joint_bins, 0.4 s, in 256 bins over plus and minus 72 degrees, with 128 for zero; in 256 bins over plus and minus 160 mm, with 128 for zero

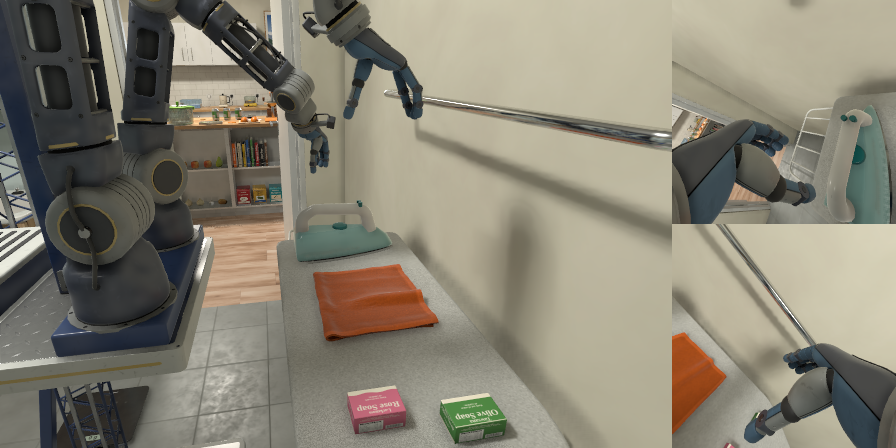R joints 4 -6 -1 108 4 41 -7, 628 -149 1296, 0 0 -100, 100 0 0, 81, tips 13 -10 103, 18 89 104, 3 90 105, -11 90 102. L joints 50 6 46 129 -60 41 101, 583 253 1126, 0 0 -100, -49 -87 1, 60, tips 13 -3 105, 18 -75 106, 3 -76 105, -10 -76 102. Torso joints 613. Camera 449 -755 1355, 16 92 -36, 98 -18 -1

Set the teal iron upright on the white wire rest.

128 128 128 128 128 128 128 255 128 128 128 128 128 128 128 128 128 128 128 128 112 153 127 114 120 158 164 189 128 128 128 128 128 128 128 128 128 128 128 128 128
